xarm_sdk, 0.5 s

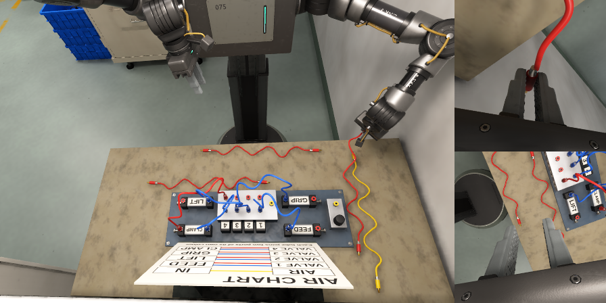R 419 -114 494, 11 21 -97, 99 -11 9, 30. L 318 488 89, -38 19 -91, -74 -65 17, 12. Base. Camera 948 52 1048, -49 -12 -87, -5 99 -11
right.set_servo_cartesian([418.8, -113.7, 493.5, 174.6, -12.5, 84.7])
right.set_gripper_position(234)
left.set_servo_cartesian([317.6, 487.7, 89.3, 169.1, 22.6, -52.6])
left.set_gripper_position(92)
base.move(0.0, 0.0, 0.0)

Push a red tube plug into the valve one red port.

right.set_servo_cartesian([418.8, -113.6, 493.5, 174.6, -12.5, 84.7])
left.set_servo_cartesian([223.3, 385.8, 88.0, 153.8, 12.9, -69.5])
left.set_gripper_position(0)
base.move(-0.1, 0.0, 0.0)
